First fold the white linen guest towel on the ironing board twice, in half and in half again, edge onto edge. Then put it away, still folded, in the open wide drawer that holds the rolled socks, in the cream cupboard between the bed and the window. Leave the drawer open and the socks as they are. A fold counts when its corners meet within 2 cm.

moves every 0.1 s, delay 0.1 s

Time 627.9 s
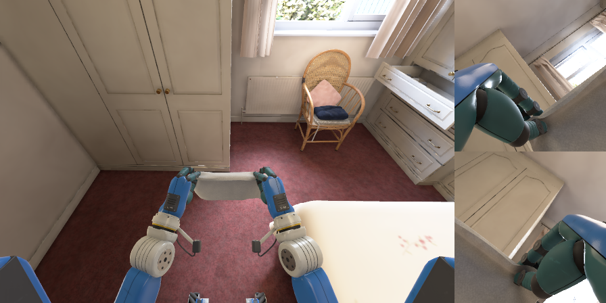C545 R523607331475538589490407536000t516533624i522546624m504544625e562629203 L477607331523537590491593464000t516467624i522453625m504455624e440629202 E500545

B574503509
B572502509
B569502508
B567502507
B564502507
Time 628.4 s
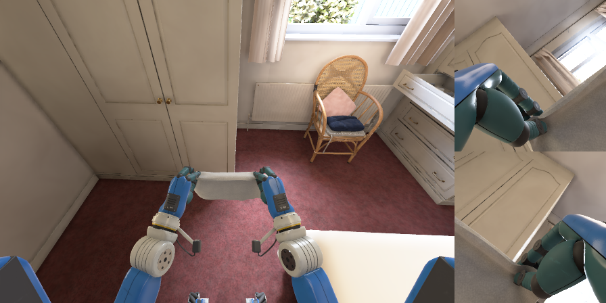C545 R523607331476538589490407536000t516533624i522546624m504544625e562629199 L477607331523537590491593464000t516467624i522453625m504455624e440629198 E500545

B560502507
B556502507
B549502506
B543501505
B538501504
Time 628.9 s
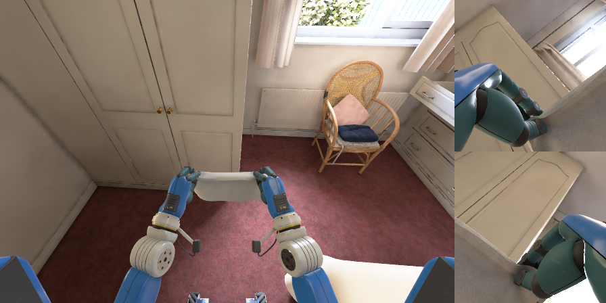C545 R523607331475538589490407536000t516533624i522546624m504544625e562629199 L477607331523538590491593464000t516467624i522453625m504455624e440629199 E500545

B530501503
B523501503
B515500502
B508500501
hold
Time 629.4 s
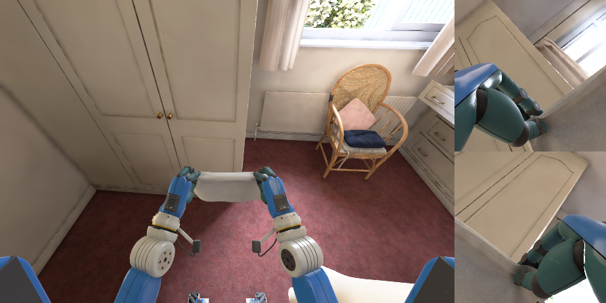C545 R523607331475538589490407536000t516533624i522546624m504544625e562629202 L477607330523538590491593464000t516467624i522453625m504455624e440629201 E500545

hold
hold
hold
hold
hold
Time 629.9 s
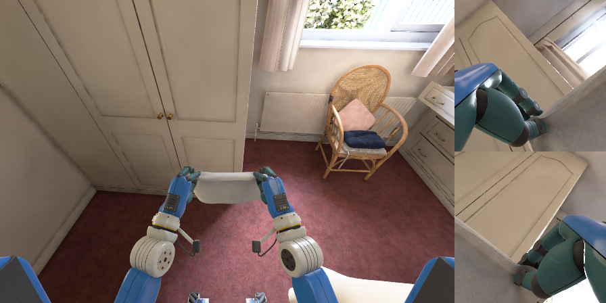C545 R523607331475538589490407536000t516533624i522546624m504544625e562629203 L477607331523537590491593464000t516467624i522453625m504455624e440629202 E500545

hold
hold
hold
hold
hold
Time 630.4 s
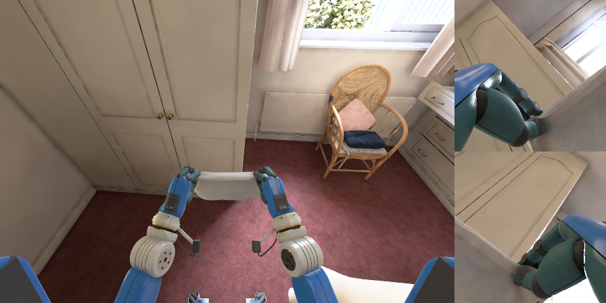C545 R523607331475538589490407536000t516533624i522546624m504544625e562629203 L477607331523537590491593464000t516467624i522453625m504455624e440629202 E500545

hold
hold
hold
hold
hold
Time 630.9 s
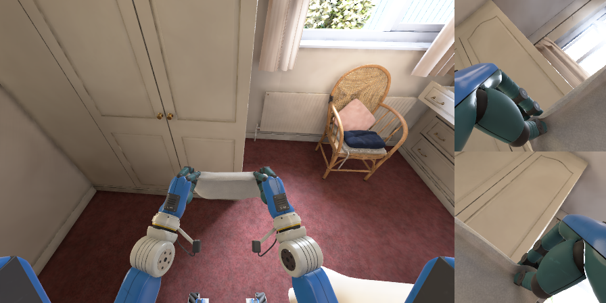C545 R523607331475538589490407536000t516533624i522546624m504544625e562629203 L477607331523537590491593464000t516467624i522453625m504455624e440629202 E500545

B501500500
B504501496
B510503490
B517505484
B524507478
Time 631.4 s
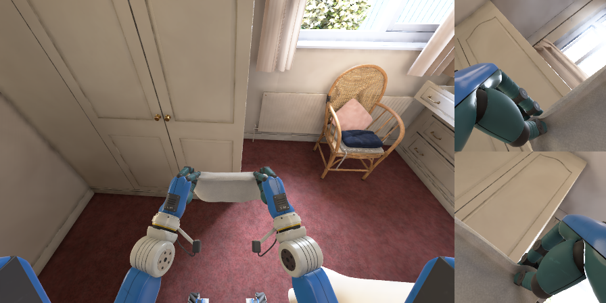C545 R523607332475537590490407536000t516533624i522546624m504544625e561629204 L477607331523537590491593464000t516467624i522453625m504455624e440629203 E500545

B531508471
B538509465
B544511459
B549512455
B554513450
